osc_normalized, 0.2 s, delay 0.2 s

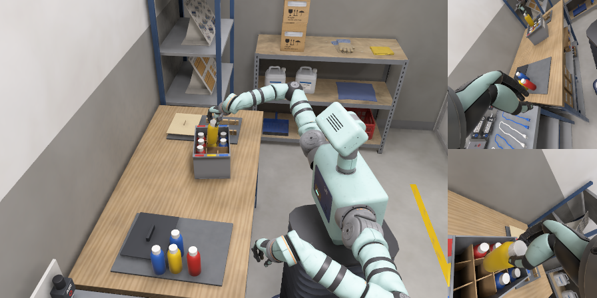R 440 -565 303, 11 -16 -98, 57 -80 20, 24, tips 13 16 104, 18 54 105, 3 52 105. L 363 280 341, 4 -4 -100, -50 86 -6, 12, tips 12 -27 105, 17 -52 105, 4 -51 106. Base. Camera 554 993 1307, -8 -80 -60, -99 11 -1

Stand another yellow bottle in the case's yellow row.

[0.000, -0.003, 0.006, 0.004, -0.007, -0.006, 0.76, 0.000, 0.000, 0.000, 0.000, 0.000, 0.000, 0.000, 0.000, 0.000, 0.000, 0.000, 0.000, 0.000, 0.000, 0.000, 0.71, 0.000, 0.000, 0.000, 0.000, 0.000, 0.000, 0.000, 0.000, 0.000, 0.000, 0.000, 0.000]
